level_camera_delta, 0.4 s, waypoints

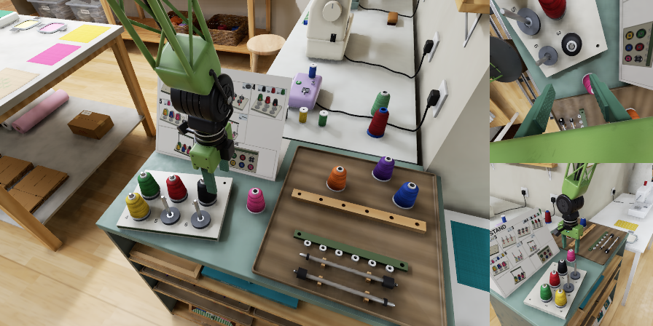R -95 537 452, -1 100 0, 35 0 94, 62. Camera 683, -4 73 68, 100 6 0

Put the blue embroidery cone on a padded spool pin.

R630504505500500499496
